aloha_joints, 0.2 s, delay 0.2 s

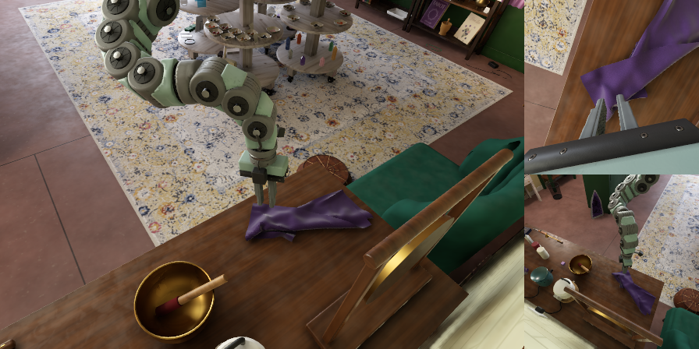R joints -14 -3 29 32 53 -31 99, 449 40 90, 15 3 -99, 79 59 14, 21. Torso joints 566. Base. Camera 854 -314 775, -52 43 -74, 59 80 5
[-0.241, -0.061, 0.509, 0.558, 0.931, -0.540, 1.728, 0.19, 0.566, 0.000, 0.000, 0.000]

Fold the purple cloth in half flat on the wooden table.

[-0.325, -0.036, 0.516, 0.523, 0.991, -0.543, 1.403, 0.19, 0.566, 0.000, 0.000, 0.000]
